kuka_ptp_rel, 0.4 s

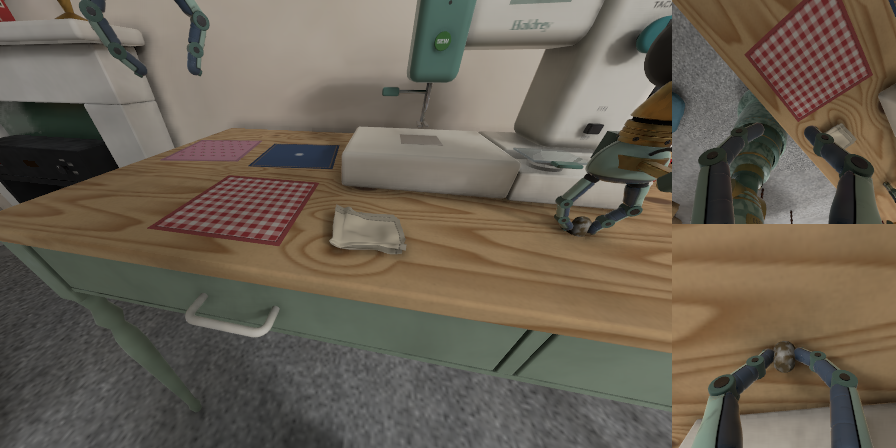R joints 100 58 -113 105 85 -69 -38, 402 -229 12, 0 0 -100, 8 100 0, 13, tips 0 -12 97, 0 12 97. L joints 121 68 -101 127 -77 93 19, 330 209 172, 0 0 -100, 76 -65 0, 30, tips 0 21 96, 0 -20 97. Torso joints 260. Camera 125 17 166, 81 16 -56, 20 -98 0

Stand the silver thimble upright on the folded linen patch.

R: PTP_REL {A1 1.00, A2 0.53, A3 0.56, A4 0.68, A5 0.68, A6 -1.28, A7 -0.12}
R: GRIP(0.0)
R: SET_index({index_x 0.0, index_y 1.1, index_z -0.4})
L: GRIP(30.9)
